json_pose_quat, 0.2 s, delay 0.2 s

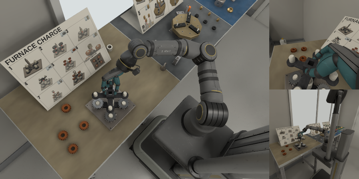R 424 221 168, -44 43 -79, 69 72 1, 15, tips 13 20 104, 12 59 105, 6 37 53. Base. Camera 192 429 912, 21 -36 -91, -73 -68 10
{"arm": {"position": [0.424, 0.221, 0.168], "rotation": [0.300, -0.352, -0.877, -0.126], "gripper": 0.015, "thumb": [0.013, 0.020, 0.104], "index": [0.012, 0.059, 0.105], "middle": [0.006, 0.037, 0.053]}, "base": [0.000, 0.000, 0.000]}

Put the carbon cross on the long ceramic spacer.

{"arm": {"position": [0.424, 0.221, 0.144], "rotation": [0.300, -0.350, -0.878, -0.130], "gripper": 0.001, "thumb": [0.015, 0.038, 0.099], "index": [0.015, 0.040, 0.100]}}
